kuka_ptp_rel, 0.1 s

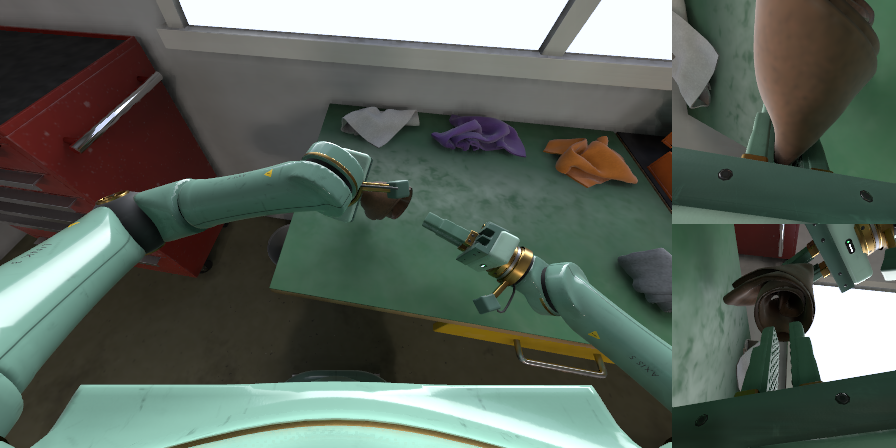R joints -12 53 -10 128 147 -21 156, 412 -174 909, 60 80 -1, -25 20 95, 12. L joints 70 14 -75 115 62 -107 7, 496 -47 901, 59 -28 -76, -70 30 -65, 14. Torso joints 260. Base. Head 0 57. Camera 169 0 1281, 54 0 -84, 0 -100 0

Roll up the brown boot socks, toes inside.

L: PTP_REL {A1 0.00, A2 -0.91, A3 0.18, A4 -0.31, A5 2.73, A6 -4.51, A7 5.25}
L: GRIP(9.2)
